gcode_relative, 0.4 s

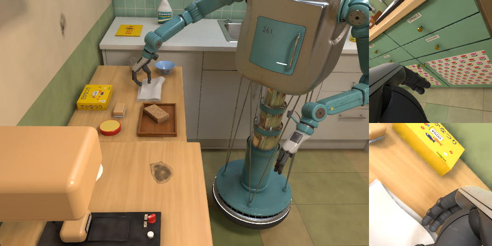R 331 -565 844, -18 17 -97, 69 -68 -25, 31, tips 15 24 124, 23 69 125, 6 70 125. L 290 220 773, 0 0 -100, -100 0 0, 96, tips 15 12 123, 21 -106 124, 4 -106 125. Camera 1169 469 1519, -61 -54 -58, -68 73 3

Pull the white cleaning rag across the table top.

T1 G91 G1 X-1.7 Y-8.7 Z29.7 A-0.1 B-0.1 C3.5 S36.1
T1 M100 (thumb) -0.1 -2.3 0.0
T1 M100 (index) -0.7 2.9 -0.1
T1 M100 (middle) -0.3 2.0 0.1
